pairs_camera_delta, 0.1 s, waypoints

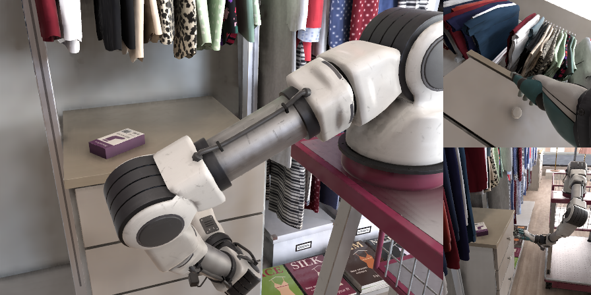R -100 166 1027, -48 3 88, -20 -98 -8, 0, tips 64 96 80, 23 81 105, 4 84 111, -14 78 106. Camera 625, -1 -92 -40

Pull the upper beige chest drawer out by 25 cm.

position x=-7 y=-4 z=+12 thumb thumb_x=+0 thumb_y=+1 thumb_z=+0 index index_x=+0 index_y=+1 index_z=+0 middle middle_x=+0 middle_y=+0 middle_z=+0 ring ring_x=+0 ring_y=+0 ring_z=+0
